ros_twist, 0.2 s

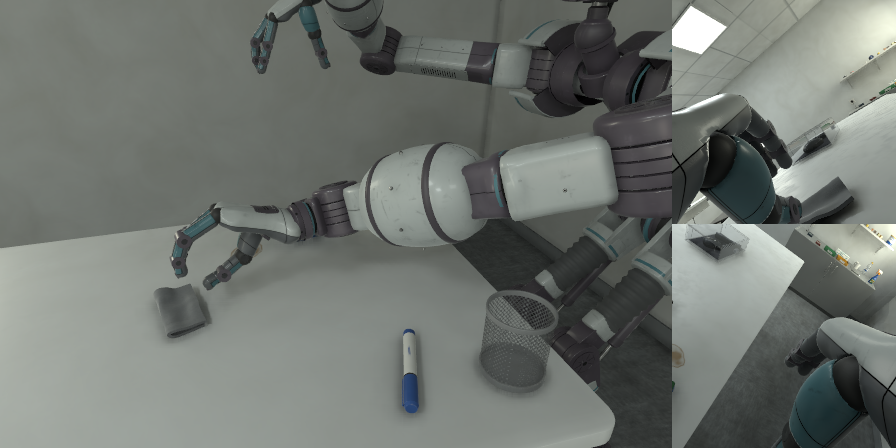R 770 -182 1206, 0 0 -100, 100 0 0, 119, tips 21 -13 152, 30 130 154, 6 130 155. L 1000 221 948, 73 15 -67, -65 -14 -75, 36, tips 21 -30 154, 30 -86 155, 6 -86 155. Camera 903 860 1317, -18 -88 -44, -97 22 -4

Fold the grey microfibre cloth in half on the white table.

right_twist: {linear: {x: 0.000, y: 0.000, z: 0.000}, angular: {x: 0.00, y: 0.00, z: 0.00}}
right_gripper: {position: 0.119}
right_thumb: {thumb_x: 0.000, thumb_y: 0.000, thumb_z: 0.000}
right_index: {index_x: 0.000, index_y: 0.000, index_z: 0.000}
right_middle: {middle_x: 0.000, middle_y: 0.000, middle_z: 0.000}
left_twist: {linear: {x: -0.095, y: 0.018, z: 0.143}, angular: {x: -0.10, y: 0.46, z: 0.01}}
left_gripper: {position: 0.036}
left_thumb: {thumb_x: 0.000, thumb_y: 0.000, thumb_z: 0.000}
left_index: {index_x: 0.000, index_y: 0.000, index_z: 0.000}
left_middle: {middle_x: 0.000, middle_y: 0.000, middle_z: 0.000}
